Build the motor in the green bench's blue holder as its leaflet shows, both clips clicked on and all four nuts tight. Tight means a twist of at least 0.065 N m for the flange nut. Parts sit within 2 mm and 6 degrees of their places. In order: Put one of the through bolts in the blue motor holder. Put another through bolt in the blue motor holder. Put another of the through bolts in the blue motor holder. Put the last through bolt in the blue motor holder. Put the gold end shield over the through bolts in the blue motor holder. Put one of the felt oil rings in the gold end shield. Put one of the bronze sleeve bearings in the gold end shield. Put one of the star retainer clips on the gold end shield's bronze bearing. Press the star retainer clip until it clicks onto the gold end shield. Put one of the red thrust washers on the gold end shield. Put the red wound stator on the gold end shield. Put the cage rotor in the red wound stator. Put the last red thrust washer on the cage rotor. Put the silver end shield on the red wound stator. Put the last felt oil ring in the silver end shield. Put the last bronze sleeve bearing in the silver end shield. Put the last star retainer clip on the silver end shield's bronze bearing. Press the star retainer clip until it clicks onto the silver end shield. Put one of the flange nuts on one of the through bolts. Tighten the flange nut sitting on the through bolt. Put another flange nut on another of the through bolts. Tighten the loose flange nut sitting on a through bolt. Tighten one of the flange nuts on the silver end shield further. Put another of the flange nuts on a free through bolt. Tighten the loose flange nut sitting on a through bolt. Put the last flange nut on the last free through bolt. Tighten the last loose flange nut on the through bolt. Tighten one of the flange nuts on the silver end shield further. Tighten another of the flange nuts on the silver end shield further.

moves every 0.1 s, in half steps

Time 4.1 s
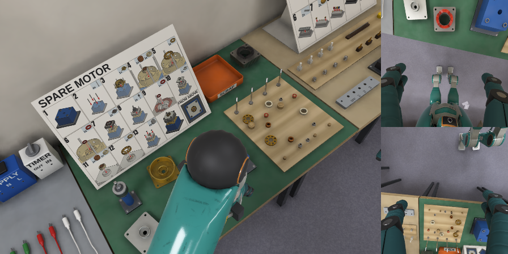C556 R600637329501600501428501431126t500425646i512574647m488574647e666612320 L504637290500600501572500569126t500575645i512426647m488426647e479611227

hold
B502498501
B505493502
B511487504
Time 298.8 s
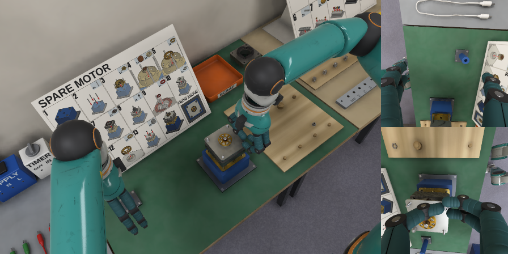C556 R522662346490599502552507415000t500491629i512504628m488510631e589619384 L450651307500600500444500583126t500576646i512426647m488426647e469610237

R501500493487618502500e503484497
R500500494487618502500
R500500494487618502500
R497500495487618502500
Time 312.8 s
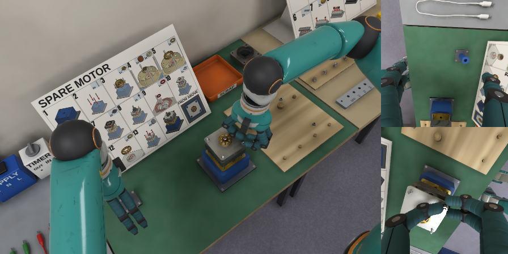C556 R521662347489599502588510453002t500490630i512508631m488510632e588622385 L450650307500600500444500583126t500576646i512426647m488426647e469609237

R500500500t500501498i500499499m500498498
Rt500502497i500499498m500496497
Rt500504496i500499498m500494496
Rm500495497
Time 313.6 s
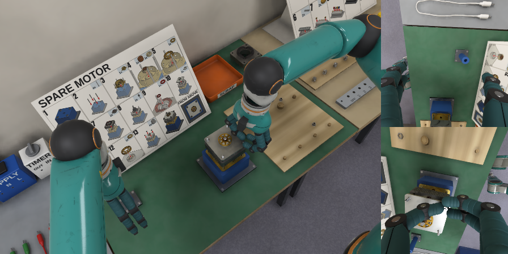C556 R522662346490599502567508426000t500490630i512504629m488510631e589620384 L450650307500600500444500583126t500576646i512426647m488426647e469609237

R503500494487614502500
R501500493487616502500
R500500494487616502500e498488496
R500500494487614502500
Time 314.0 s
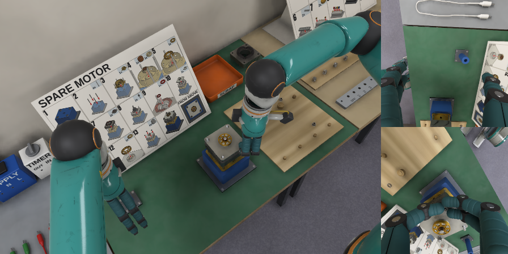C556 R522662345489599502487501401000t500491629i512504629m488511632e589618384 L450651308500600500444500583126t500576646i512426647m488426647e469609237

R498500496487614502500
R496500496487616502500t500505498i500499500m500492496e495484493
R496500496489600501500t500503498m500494497
R499500499497520500500t500501500i500499500m500498499
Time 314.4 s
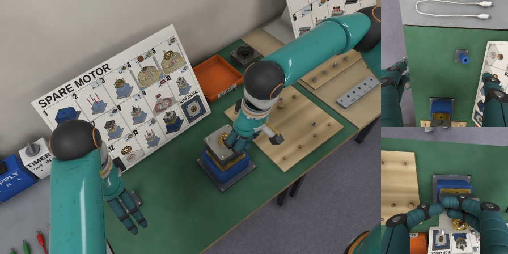C556 R521662344490599502419493442000t500491629i512504629m488511632e589615383 L450650307500600500444500583126t500576646i512426647m488426647e469609237

R501500501507434498500t500499500i500501500m500501500
R504500504513394498500t500497500i500503500m500503500e500510503
R503500505513386498500t500496500i500505500m500504500
R502500507511384497500
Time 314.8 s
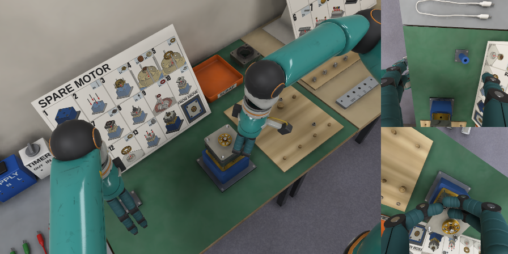C556 R522662345490599502470499405003t500489629i512506629m488513632e589617384 L450650307500600500444500583126t500576646i512426647m488426647e469609237

R500502506511384497500i500505501m500501499e502512504
R500500506511386499500t500499500i500504501m500499499
R497500506511386499500i500503501
R496500504513386498500i500502501e499508501
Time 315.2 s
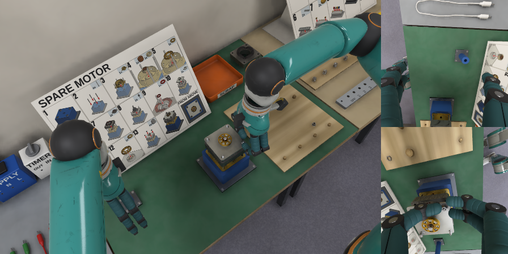C556 R522662346489599502553507415007t500487629i512511629m488513631e589620385 L450650307500600500444500583126t500576646i512426647m488426647e469609237

R496500504513392498500
R497498503507432498500i500501501
R499500501503476500500
hold
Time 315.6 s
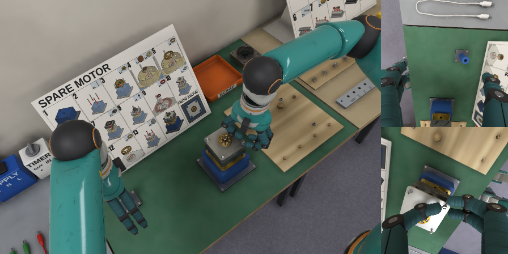C556 R521662347490599502588510453008t500487629i512512630m488513631e588621384 L450651307500600500444500583126t500576646i512426647m488426647e469609237

R500500500500500500500
hold
hold
R501500499500494500500
R501500499500490500500t500504500i500496500m500495500
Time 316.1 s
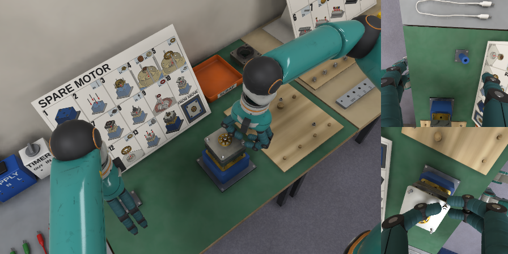C556 R521662347490599502589510455008t500487629i512512631m488513631e588621384 L450650307500600500444500583126t500576646i512426647m488426647e469609237

R500500500t500505500i500495500
R499500501500498500500t500505500i500495500m500494500
Rt500502500i500495500m500494500
Rt500501498i500500499m500497498
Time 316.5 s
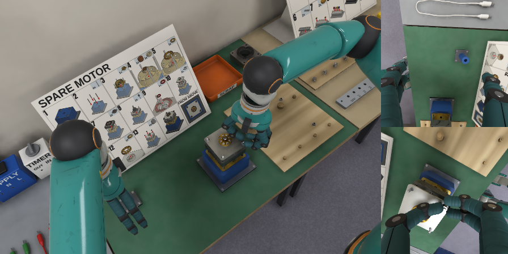C556 R521662347490599502590510457001t500490631i512506631m488509632e588621385 L450650307500600500444500583126t500576646i512426647m488426647e469609237

Rt500503496i500499498m500496496
R500500500500508500500t500505496i500499498m500495496
R503500497496548502500
R504500496490592502500t500505497i500498499e504488498
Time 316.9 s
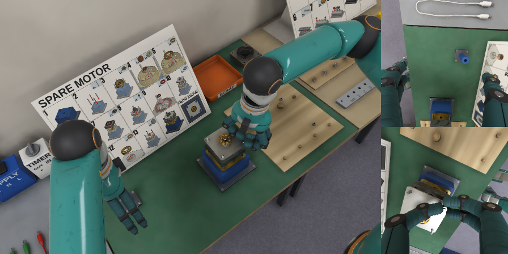C556 R521662347489599502582510444000t500490629i512505629m488510632e589621385 L450650308500600500444500583126t500576646i512426647m488426647e469609237

R504500496489614501500m500494496
R503500494489616501500
R501500493487616502500i500499500m500493496e503484497
R500500494487618502500
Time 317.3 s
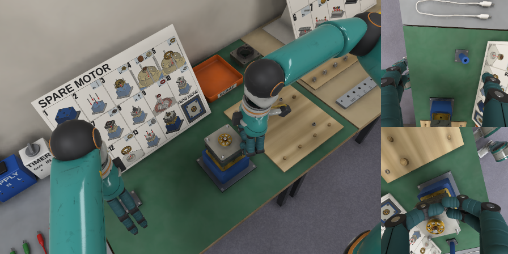C556 R522662345490599502512503401000t500490629i512504628m488510632e589618384 L450650308500600500444500583126t500576646i512426647m488426647e469609237

R500498494487618502500
R497498495487618502500
R497500495487618502500e497486495
R496500496490602502500t500504498m500494497
